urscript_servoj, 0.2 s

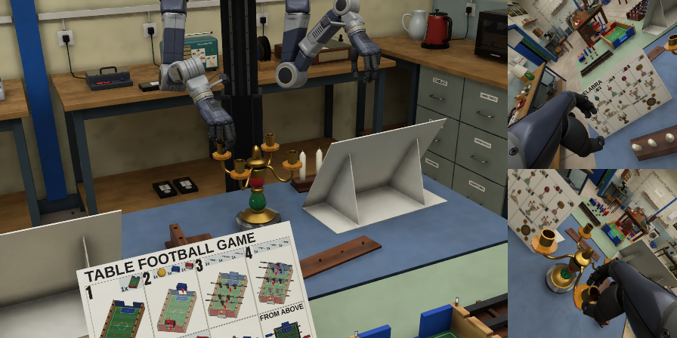R joints 3 24 -21 81 22 -68 -24, 536 -44 235, 2 -1 -100, 75 66 0, 30, tips 16 24 124, 24 70 125, 6 69 125, -10 41 65, -22 40 58. L joints -10 11 66 135 9 -106 -26, 303 397 368, 0 0 -100, -89 -46 0, 44, tips 15 -17 124, 24 -76 125, 6 -76 125, -10 -40 66, -22 -39 60. Torso joints 835. Base. Camera 2085 65 811, -92 -1 -39, 0 100 -3
servoj([0.0504, 0.4188, -0.3709, 1.4126, 0.3882, -1.1940, -0.4243]) # right
rq_move(174) # right
set_thumb([0.016, 0.024, 0.124]) # right
set_index([0.024, 0.070, 0.125]) # right
set_middle([0.006, 0.069, 0.125]) # right
set_ring([-0.010, 0.041, 0.065]) # right
set_little([-0.022, 0.040, 0.058]) # right
servoj([-0.1773, 0.1837, 1.1568, 2.3482, 0.1560, -1.8497, -0.4524]) # left
rq_move(139) # left
set_thumb([0.015, -0.017, 0.124]) # left
set_index([0.024, -0.076, 0.125]) # left
set_middle([0.006, -0.076, 0.125]) # left
set_ring([-0.010, -0.040, 0.066]) # left
set_little([-0.022, -0.039, 0.060]) # left
set_torso([0.835])
set_base([0.000, 0.000, 0.0000])

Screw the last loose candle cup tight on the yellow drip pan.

servoj([0.1118, 0.5590, -0.3917, 1.2255, 0.7132, -1.3362, -0.9377]) # right
rq_move(175) # right
set_thumb([0.016, 0.025, 0.124]) # right
set_middle([0.006, 0.070, 0.125]) # right
set_ring([-0.010, 0.040, 0.065]) # right
set_little([-0.022, 0.040, 0.059]) # right
set_thumb([0.016, -0.017, 0.124]) # left
set_little([-0.021, -0.039, 0.059]) # left
set_base([0.000, 0.000, -0.0002])
